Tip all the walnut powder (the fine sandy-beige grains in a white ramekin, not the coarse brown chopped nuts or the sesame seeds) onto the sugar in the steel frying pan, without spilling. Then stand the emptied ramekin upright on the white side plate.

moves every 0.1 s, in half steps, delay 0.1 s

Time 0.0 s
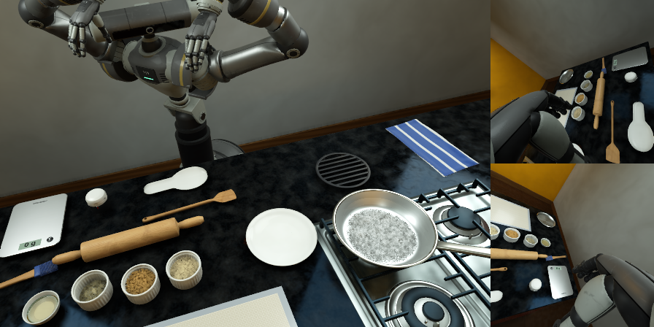C541 R392589482500600500451500413081t513490603i518589604m503589605r489590602l476588586e334576529 L464597470501600500549500587081t513510603i518411604m503411605r489410602l476412586e530606512

hold
Lt500501500i500498500
Lt500507497i500492496m500495498r500498499
Lt500514493i500488493m500490494r500492496l499496497
Lt499517489i500483489m500482488r500486492l499491493
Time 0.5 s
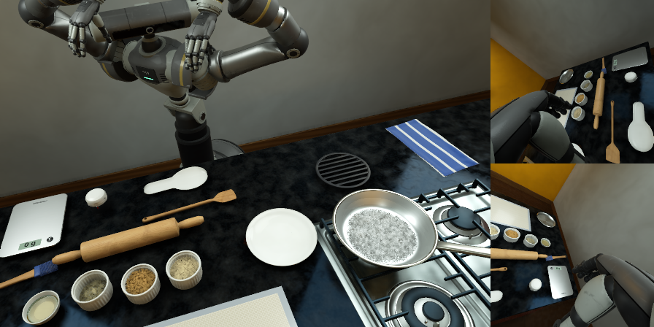C541 R392589482500600500451500413081t513490603i518589604m503589605r489590602l476588586e334576529 L464597470501600500549500587081t513512603i518410604m503410605r489410602l476412586e530606512

Lt500515488i500484488m500487490r500485490l498485486
Lt499508492m500491493
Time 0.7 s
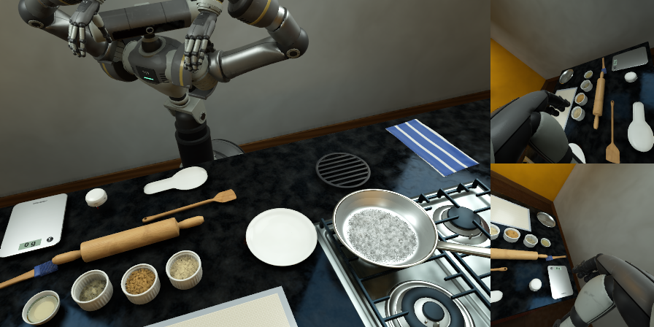C541 R392588482500600500451500413081t513490603i518589604m503589605r489590602l476588586e334576529 L464597470501600500549500587081t513519600i518405602m503404602r489405600l476411585e530606512

Lt501504495i500493493m500494495r500494495l499491491
Li500497496r500495495
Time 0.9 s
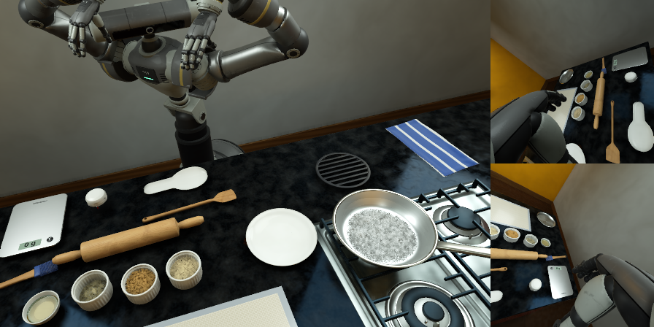C541 R392588482500600500451500413081t513490603i518589604m503589605r489590602l476588586e334576529 L464597470501600500549500587081t512530591i518393594m503394594r489394593l475401577e530606512

Ll499497497
L498500498l499497497
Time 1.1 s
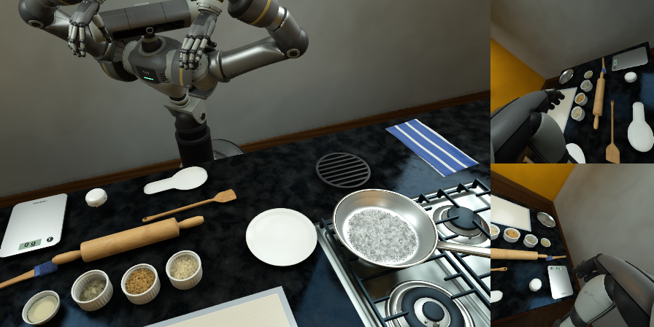C541 R392589482500600500451500413081t513490603i518589604m503589605r489590602l476588586e334576529 L464597470501600500549500587081t513531589i518390590m503390591r489392590l475399574e530606512

L495498485501502506500l499497496
L489498465501504515500
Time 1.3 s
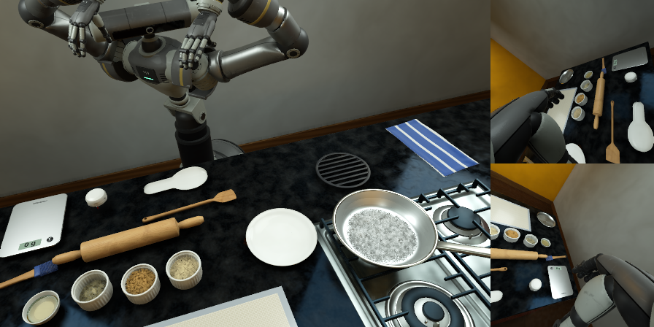C541 R392589482500600500451500413081t513490603i518589604m503589605r489590602l476588586e334576529 L464597470500600500549500587081t513531589i518390590m503389591r489390588l475398573e530606511

L485500441501506521500
L480502416502506529500e491534441
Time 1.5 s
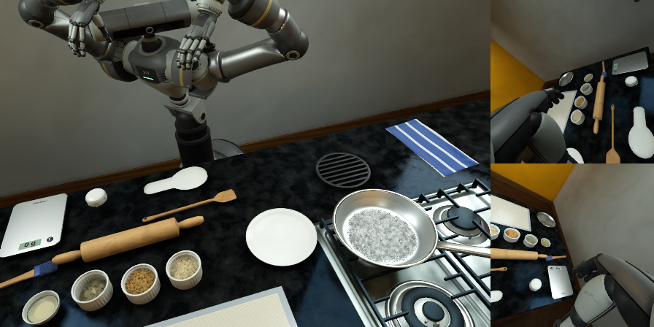C541 R392588482500600500451500413081t513490603i518589604m503589605r489590602l476588586e334576529 L463596466495600500550502586081t513531589i518390590m503389591r489389588l475396572e530607509

L477506394502504537500l499498497e487548429
L477518374503502542500e484560427
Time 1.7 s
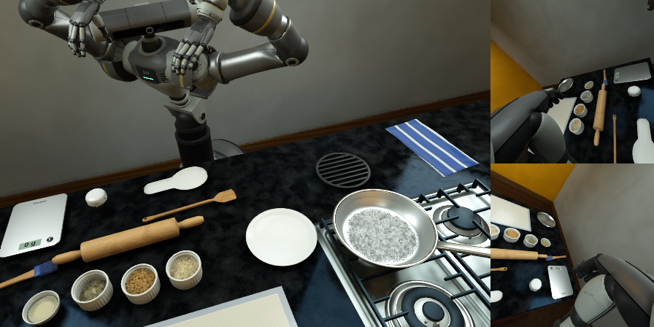C541 R392588482500600500451500413081t513490603i518589604m503589605r489590602l476588586e334576529 L460596458485599501552507585081t513531589i518390590m503389591r489389588l475397572e529610503

L479536358504498544500e480574426
L484558345508490547500
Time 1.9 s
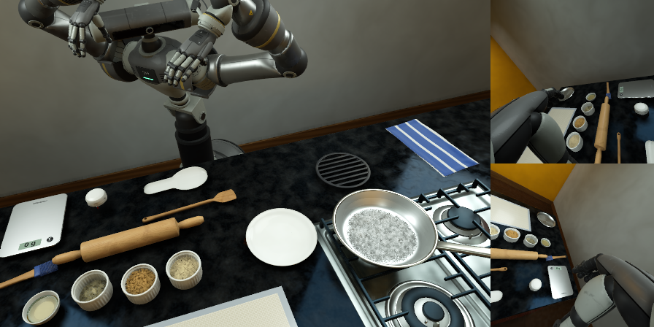C541 R392589482500600500451500413081t513490603i518589604m503589605r489590602l476588586e334576528 L457598444469595503551514585081t513531589i518390590m503389591r489389588l475397572e527616495

L493586339510484547500e471598436
L502614338511480543500e466612443
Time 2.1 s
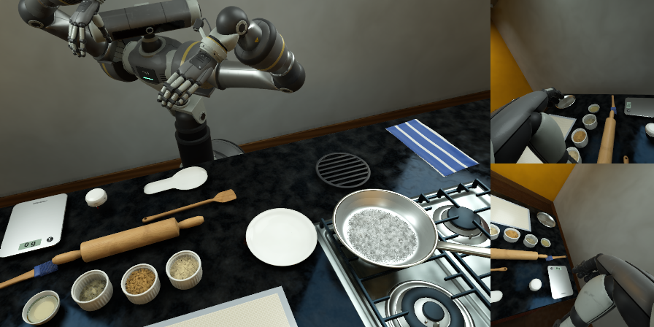C541 R392588482500600500451500413081t513490603i518589604m503589605r489590602l476588586e334576529 L455604427453588504545520587081t513531589i518390590m503389591r489389588l475397572e525625487

L508644346512474538500e463616457
L512664363513470532500e461616473
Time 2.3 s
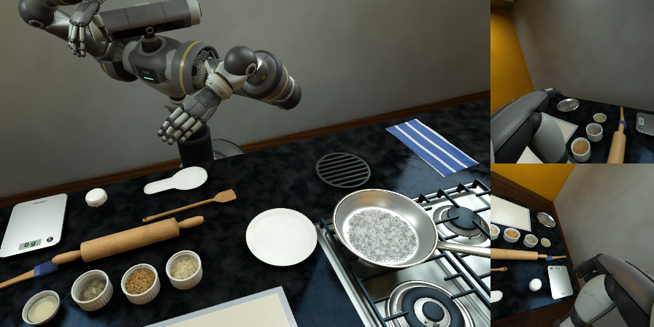C541 R392588482500600500451500413081t513490603i518589604m503589605r489590602l476588586e334576528 L455612414441581504538523590081t513531589i518390590m503389591r489389588l475396572e522637481

L519678389515470526500e463608490
L521680415514470520500
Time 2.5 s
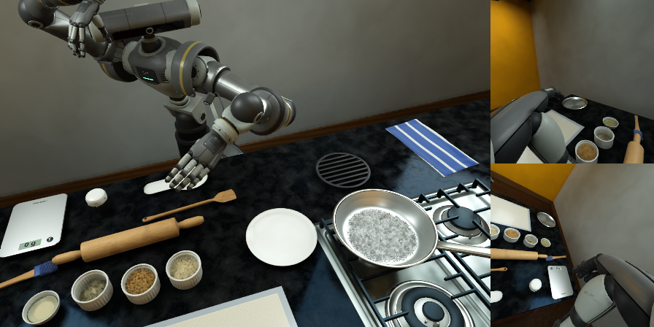C541 R392589482500600500451500413081t513490603i518589604m503589605r489590602l476588586e334576529 L456633393429570501522522595081t513531589i518390590m503389591r489389588l475396572e517649478

L520672439514472511500
L519652461513478507500
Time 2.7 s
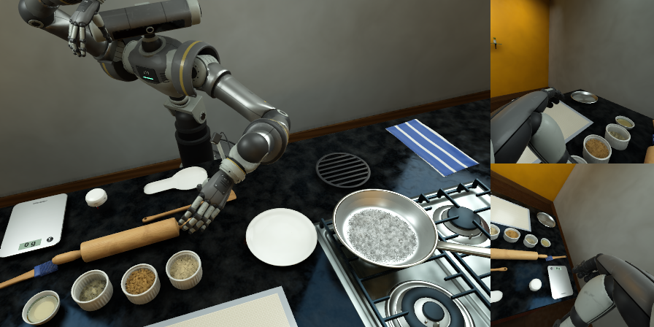C541 R393588482500600500451500413081t513490603i518589604m503589605r489590602l476588586e334576529 L459653384423564496510517598081t513531589i518390590m503389591r489389588l475396572e513660478

L515618479509482504500
L510578490506488501500
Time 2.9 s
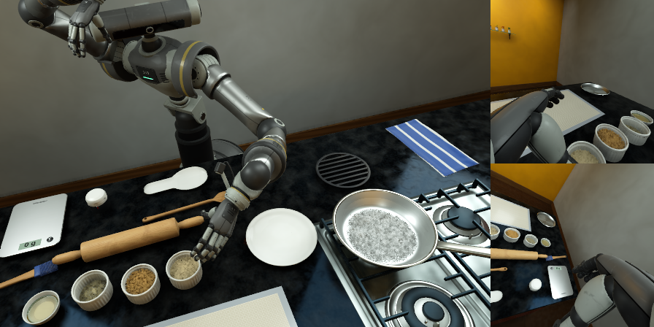C541 R392589482500600500451500413081t513490603i518589604m503589605r489590602l476588586e334576529 L460667380422562494503513599081t513531589i518390590m503389591r489389588l475396572e511668479

L505538497502494500500
hold
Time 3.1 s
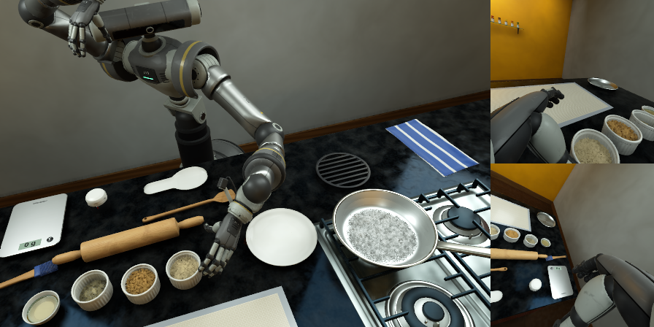C541 R393588482500600500451500413081t513490603i518589604m503589605r489590602l476588586e334576529 L462680378422561491496510599081t513531589i518390590m503389591r489389588l475396572e509672480

L500500500
hold
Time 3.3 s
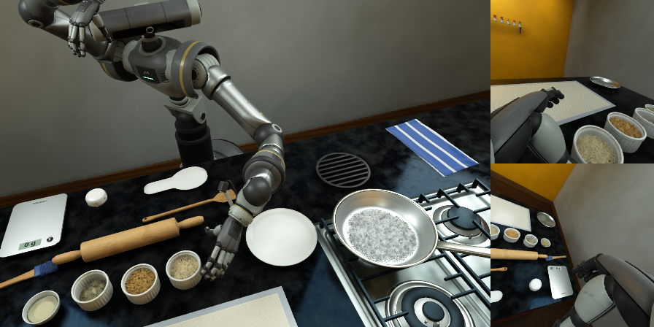C541 R392588482500600500451500413081t513490603i518589604m503589605r489590602l476588586e334576529 L462681377422561490495510599081t513531589i518390590m503389591r489389588l475397572e509672481

L500500500
L492506498t499497503i500503503m500503503r500503503l501503503
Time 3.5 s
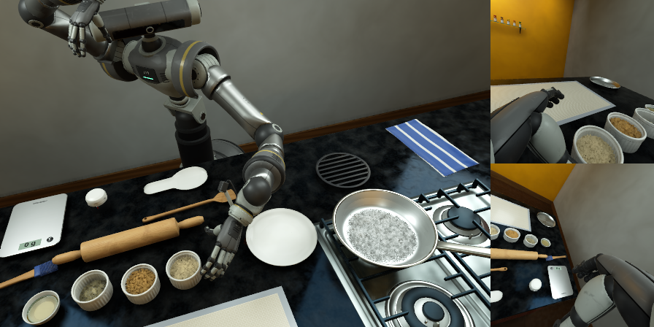C541 R392588482500600500451500413081t513490603i518589604m503589605r489590602l476588586e334576529 L462681377422561490495510599081t513531589i518390590m503389591r489389588l475396572e509672481

L478518497t499495505i500505504m500505504r500505504
L464532496m500505504
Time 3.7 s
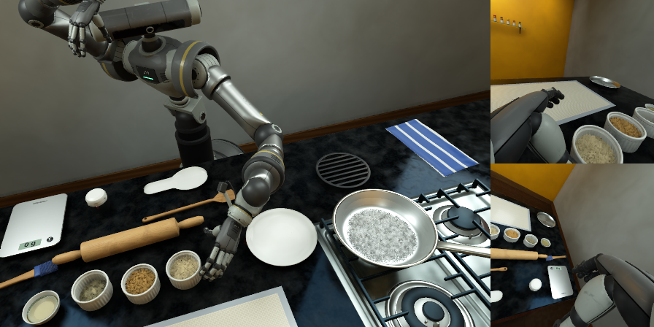C541 R393588482500600500451500413081t513490603i518589604m503589605r489590602l476588586e334576529 L461682377422561490495510599081t513530590i518391591m503391592r489391589l475399574e509673481

L456544494t500497503i500504503m500504503r500504503
L454548494
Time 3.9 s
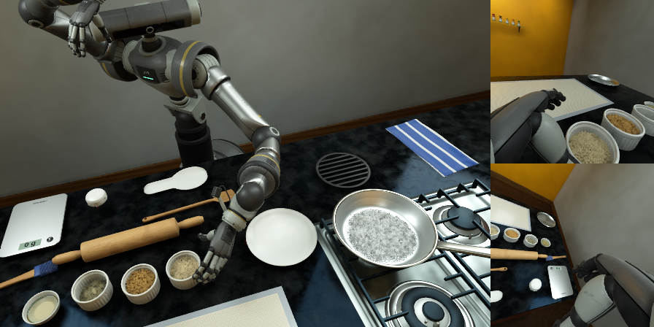C541 R392589482500600500451500413081t513490603i518589604m503589605r489590602l476588586e334576529 L458685377422561490495510599081t512527593i518394593m503393594r489393591l476401577e507674480

L460544495500500498500i500499500m500499500
L470536497t500497501i500502501m500502501
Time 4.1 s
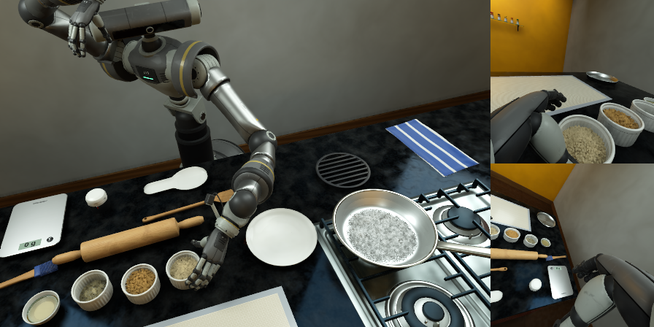C541 R392589482500600500451500413081t513490603i518589604m503589605r489590602l476588586e334576529 L451692376422562490495510599081t513526594i518396594m503395596r489395592l476401577e504677479

L482524498t500502499i500500501m500501501
L490514500t500498501i500504503m500504503r500503503l500501501
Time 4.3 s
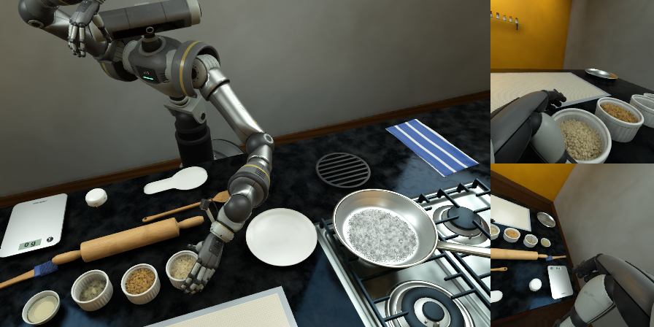C541 R392589482500600500451500413081t513490603i518589604m503589605r489590602l476588586e334576529 L449695376422562490496510599081t513525594i518396595m503395596r489396593l476401577e502679479

L496502499t500501500i500504503m500505503r500504503l500504503
Lt500502498i500507504m500505503r500504503l500505504
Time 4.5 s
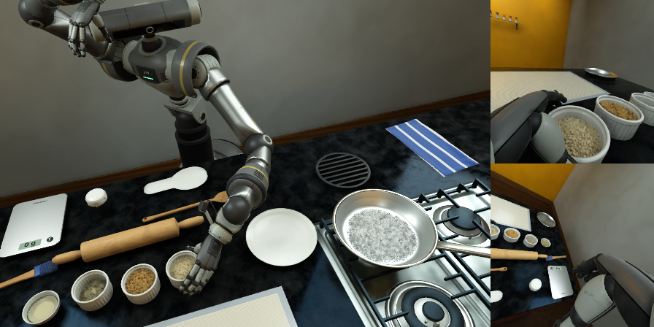C541 R393588482500600500451500413081t513490603i518589604m503589605r489590602l476588586e334576529 L448696376422562490495510599081t512526594i517396595m503396597r489396593l476402577e501680479

L500502500t500502498i500506503m500505503r500505503l500505504
Li500505503m500504503r500505503l500505504
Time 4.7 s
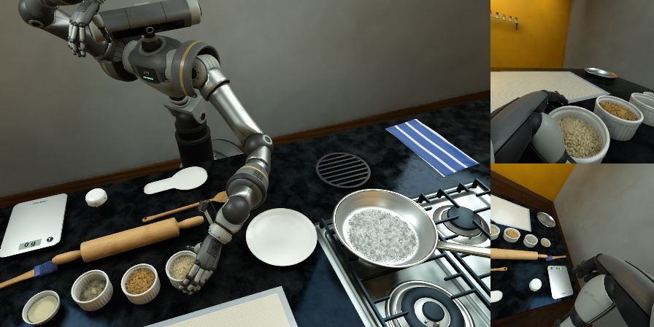C541 R392589482500600500451500413081t513490603i518589604m503589605r489590602l476588586e334576529 L448696375422562490496510599081t512527593i517401598m503401599r489399596l477407582e501680478

Lm500504503r500505503l500505504
Lt500501500i500502502m500504503r500504503l500506504
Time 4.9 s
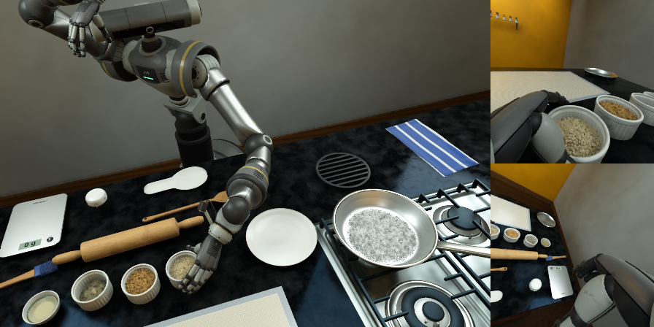C541 R392588482500600500451500413081t513490603i518589604m503589605r489590602l476588586e334576529 L448696376422562490495510599081t513528592i517404600m503403601r490403598l477410585e501680479

Li500503503m500505503r500504503
Li500504503m500505503r500504503l500504502
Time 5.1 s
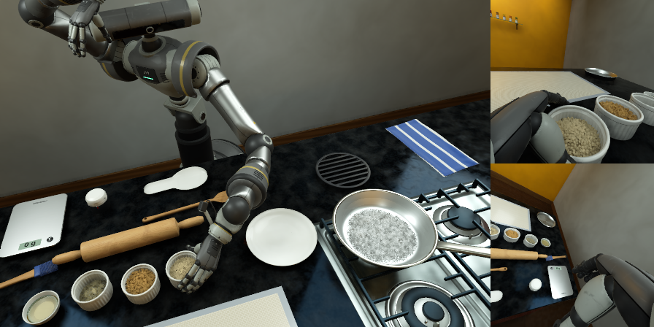C541 R392589482500600500451500413081t513490603i518589604m503589605r489590602l476588586e334576529 L448696376422562490495510599081t513528592i517405601m503405603r490405599l477415587e501680479

Lt500500499i500507503m500506502r500506502l500504502
Li500503501m500506501r500506501
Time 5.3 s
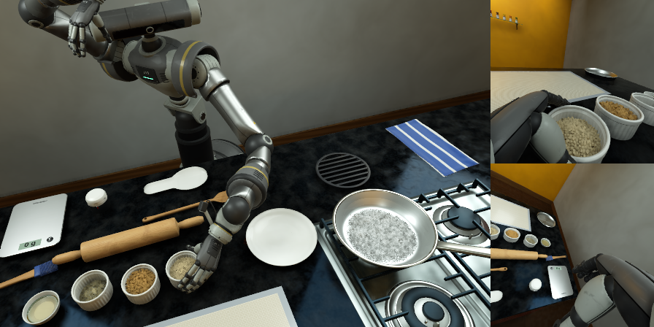C541 R392589482500600500451500413081t513490603i518589604m503589605r489590602l476588586e334576529 L448696375422562490495510599081t513528592i518406602m503409605r490407601l477417588e501680479

Lm500505500r500506501
Lt500501500m500505500r500505500l500503501
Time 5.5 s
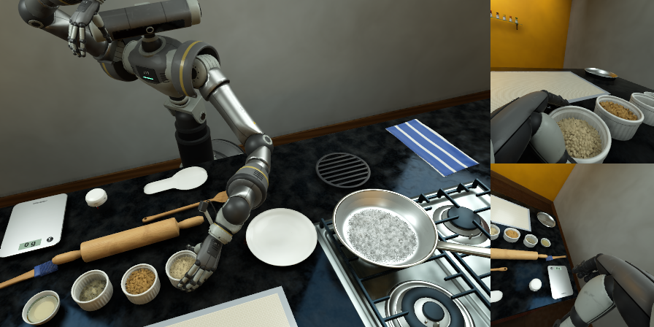C541 R392589482500600500451500413081t513490603i518589604m503589605r489590602l476588586e334576529 L448696375422562490495510599081t513529591i518408603m503412605r490412602l477419589e501680479

Lm500505500r500506500l500504502
Lm500506500
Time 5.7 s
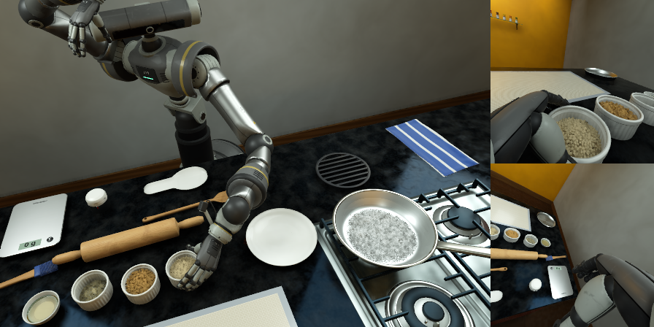C541 R392589482500600500451500413081t513490603i518589604m503589605r489590602l476588586e334576529 L448696376422562490495510599081t512529591i518408603m503415605r490415602l477420590e501680479

Lt500498501i500502501m500501500r500501500l499496498
Lt500488507i500509503m500504501
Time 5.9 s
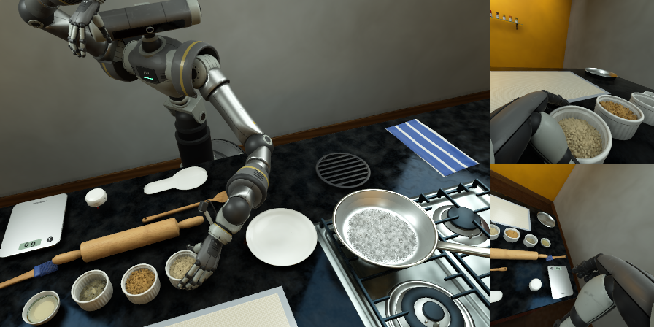C541 R392589482500600500451500413081t513490603i518589604m503589605r489590602l476588586e334576529 L448696376422562490495510599081t512530591i518408603m503416605r490418602l477422591e501680479

Lt501478512i500515504m500507501
Lt501475512i499518504m500510500
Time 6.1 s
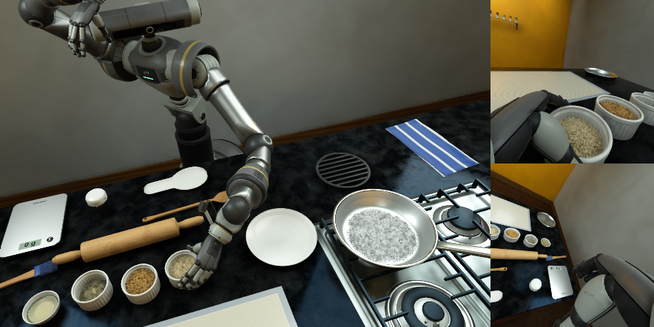C541 R393588482500600500451500413081t513490603i518589604m503589605r489590602l476588586e334576529 L448696376422562490495510599081t512528592i518410603m503416605r490417602l476418589e501680479

Lm500511500
Lt501479508i499527503m500521498r500501500l500501501
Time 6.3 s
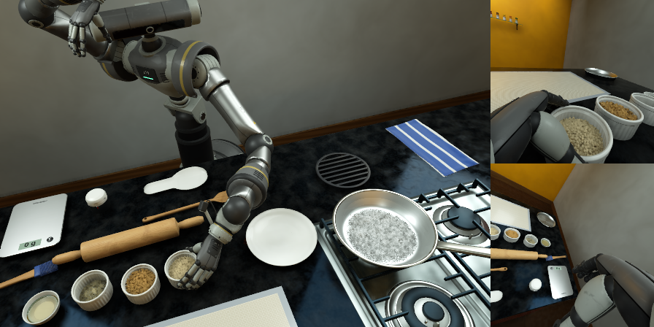C541 R393588482500600500451500413081t513490603i518589604m503589605r489590602l476588586e334576529 L448696376422562490495510599081t512520599i517412604m503417606r490417602l476417588e501680479

Lt500474504i500529501m500523497r500505500l501504502
L498502500502500500500t499475503m500523497r500508500l501507503
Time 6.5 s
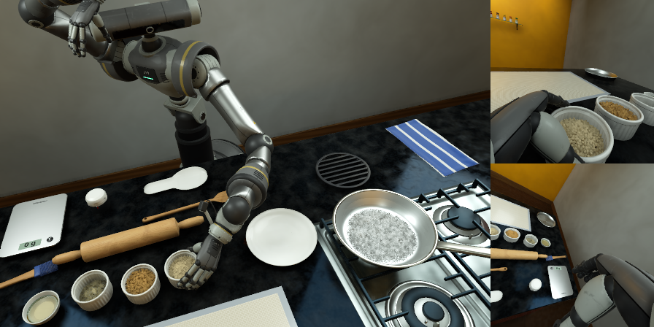C541 R392588482500600500451500413081t513490603i518589604m503589605r489590602l476588586e334576529 L448696376422562490495510599081t514514601i517415605m503419606r490417602l476417588e501680479

Lt498475504i500524501r500511500l501509503
L504492501
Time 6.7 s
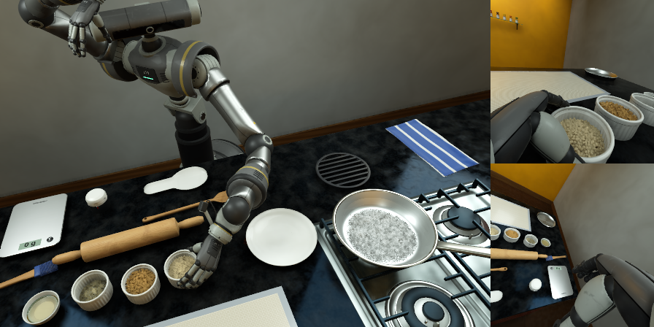C541 R393588482500600500451500413081t513490603i518589604m503589605r489590602l476588586e334576529 L448696376422562490495510599081t514512602i517417604m503419606r490422602l477422590e501680479

L510476502t497477503i500524501m500524497r500504500l500504501
L527458506
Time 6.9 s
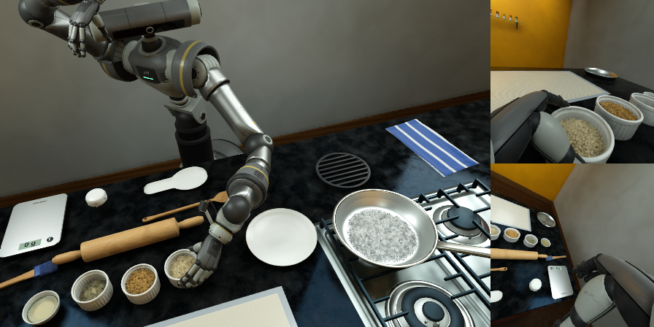C541 R392589482500600500451500413081t513490603i518589604m503589605r489590602l476588586e334576529 L448695376422562491495509599081t514513602i517417604m503419606r489423602l477426592e501680479

L555446512500498500500t496478503r501504500
L576446519500496500500
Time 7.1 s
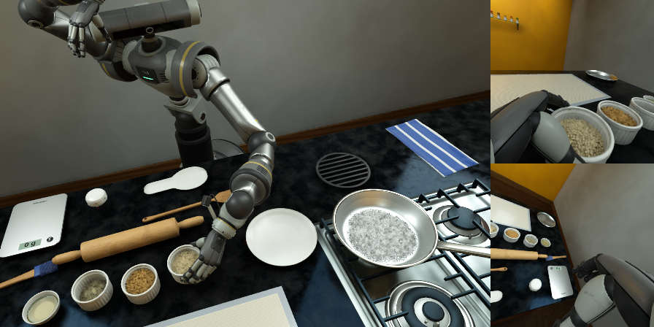C541 R392589482500600500451500413081t513490603i518589604m503589605r489590602l476588586e334576529 L452690377422562490495509599081t514513602i517417604m503419606r489423602l477427592e503678479

L583452523500492500500
L587460524500490500500
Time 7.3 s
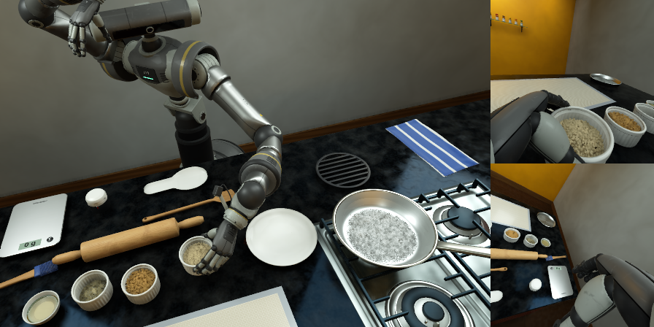C541 R393588482500600500451500413081t513490603i518589604m503589605r489590602l476588586e334576529 L461685379422562488493509599081t513513602i517417604m503419606r489423602l477427592e509675482

L589462522500486502500
L591466523500484500500
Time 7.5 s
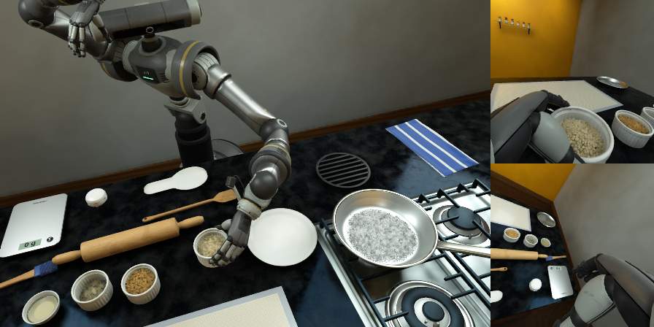C541 R392589482500600500451500413081t513490603i518589604m503589605r489590602l476588586e334576529 L471680381423562485488509599081t513513602i517417604m503419606r489423602l477427592e514672486

L593470523500482500500
L593472525500482500500t496479503r501506501
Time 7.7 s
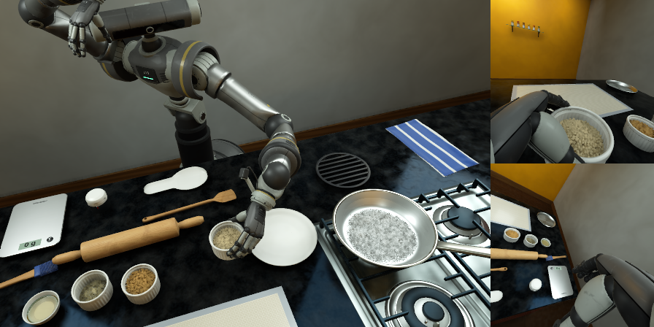C541 R393588482500600500451500413081t513490603i518589604m503589605r489590602l476588586e334576529 L481677384424562480482509598081t513513602i517417604m503419606r489423602l477427592e518670491

L593474525500482500500
L593476525502480500500
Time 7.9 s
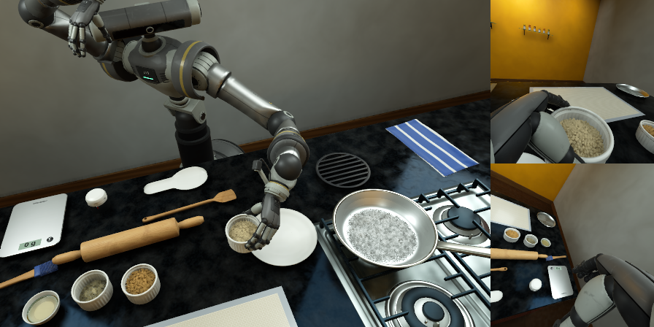C541 R393589482500600500451500413081t513490603i518589604m503589605r489590602l476588586e334576529 L489675386425562476476510597081t513513602i517417604m503419606r489422602l477427592e521670495

L595478525502480500500i501525501m501525497r500505501
L597480526500482500500
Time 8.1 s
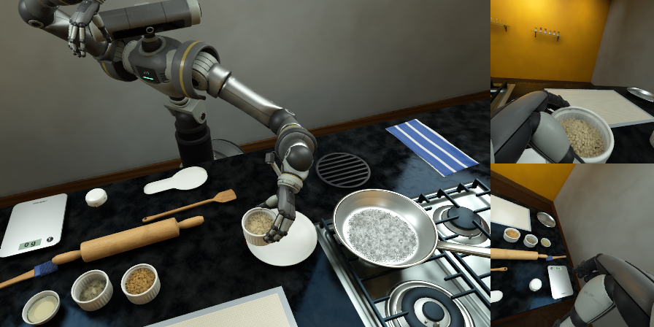C541 R393589482500600500451500413081t513490603i518589604m503589605r489590602l476588586e334576529 L502671389428562469467509594081t513513602i517417604m503419606r490423602l477427592e522671499

L597482524500480500500r500504500
L595482524500480498500
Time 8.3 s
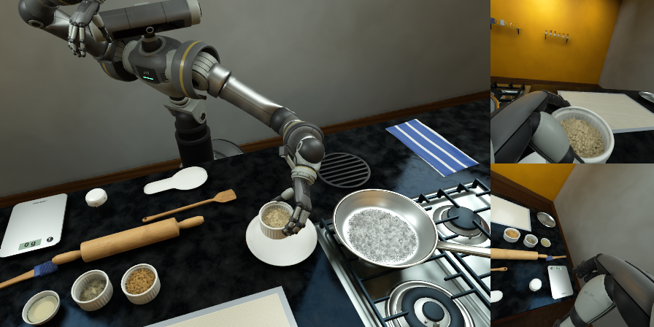C541 R393589482500600500451500413081t513490603i518589604m503589605r489590602l476588586e334576529 L513669392430561464461509591081t513513602i518417604m504419606r489423603l477427592e523672502

L595484524501480496500i500524501m500524497r501503500
L595486525501478494500
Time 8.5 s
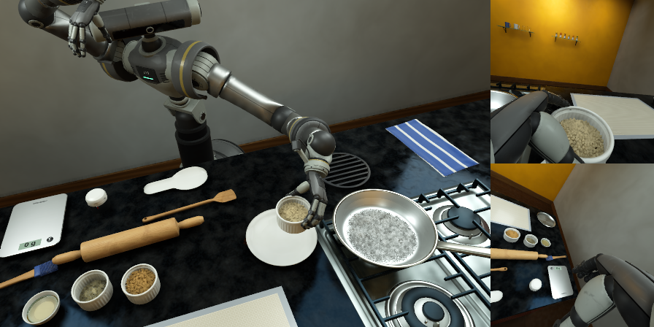C541 R393589482500600500451500413081t513490603i518589604m503589605r489590602l476588586e334576529 L524667395434562459454509588081t513513602i518417604m504419606r489422602l477427592e524671504

L595486525504478493500
L595488524505478489500
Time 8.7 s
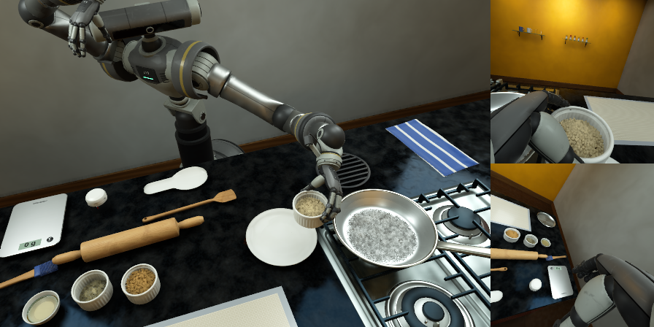C541 R393589482500600500451500413081t513490603i518589604m503589605r489590602l476588586e334576529 L535666397439564454446510584081t512513602i518417604m504419606r490422603l477427592e525671506

L594490521507476485500
L593494523507476485500t498478503
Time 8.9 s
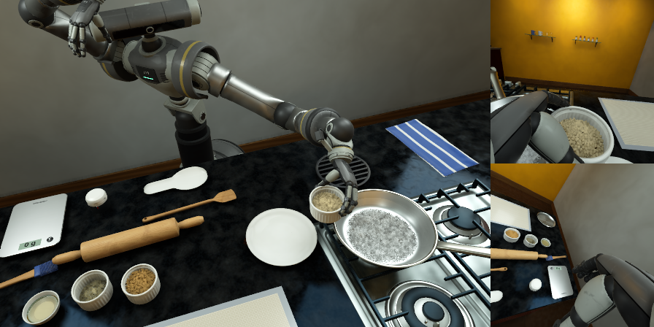C541 R393589482500600500451500413081t513490603i518589604m503589605r489590602l476588586e334576529 L545665400446568450440511579081t512513602i518417604m504419606r490422603l477427592e526669507

L594494521507476485500
L594496521509476486500e514470503
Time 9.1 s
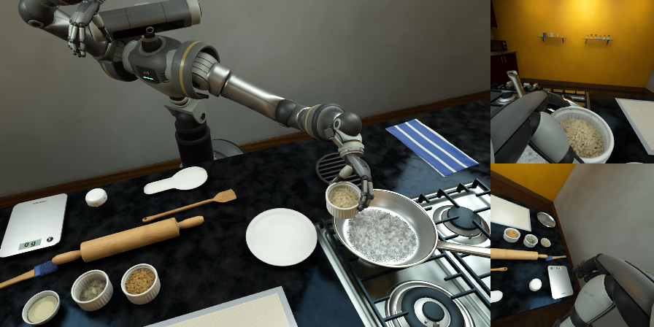C541 R392589482500600500451500413081t513490603i518589604m503589605r489590602l476588586e334576529 L556665402454572447433512574081t512512602i518417604m504419606r490422603l477427592e527667507

L592498521512476484500
L592500519511476486500
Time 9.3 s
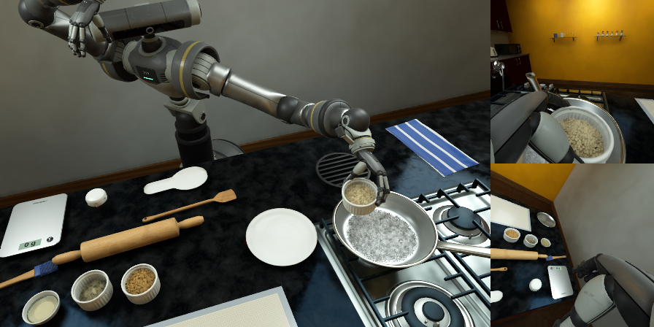C541 R393589482500600500451500413081t513490603i518589604m503589605r489590602l476588586e334576528 L567665405463576447428512568081t512512602i518417604m504419606r490422603l477427592e529664508

L594500519511476488500
L586500519509478488500
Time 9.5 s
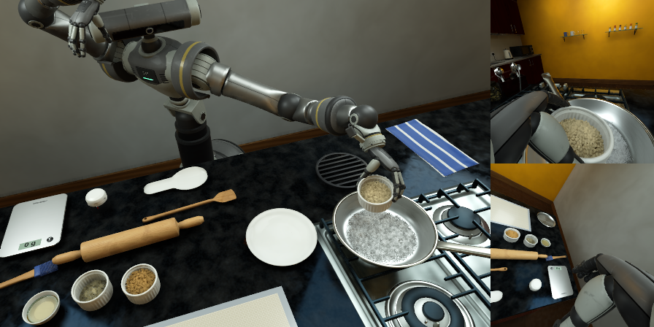C541 R392589482500600500451500413081t513490603i518589604m503589605r489590602l476588586e334576528 L578665407472580447422513562081t512512602i518417604m504419606r490422603l477427592e530661507

L562498514506484491500
L538498506505490495500
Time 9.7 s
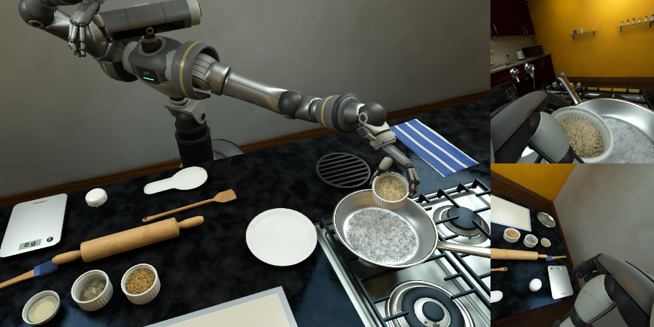C541 R393588482500600500451500413081t513490603i518589604m503589605r489590602l476588586e334576528 L587665409479583448418515556081t512512602i518417604m504419606r490422603l477427592e530657505

L516498502
hold
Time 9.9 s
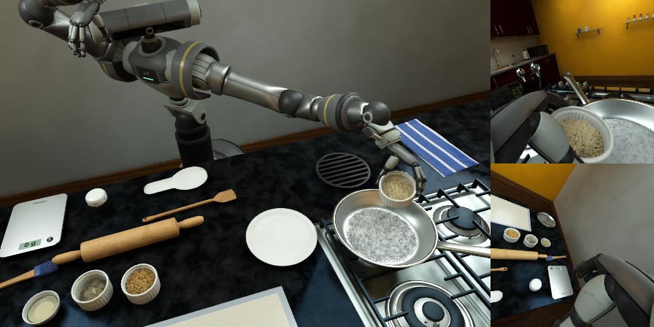C541 R393589482500600500451500413081t513490603i518589604m503589605r489590602l476588586e334576528 L590665410481584449417515554081t512512602i518417604m504419606r490422603l477427592e530655503

hold
hold
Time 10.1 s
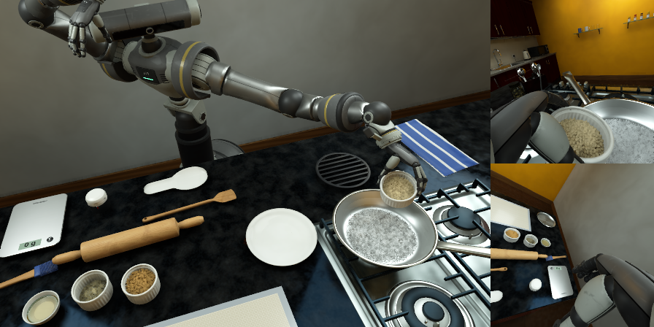C541 R393589482500600500451500413081t513490603i518589604m503589605r489590602l476588586e334576528 L590665410481584449417515554081t512512602i518417604m504419606r490422603l477427592e530654503

Lt499478503i499525501
hold
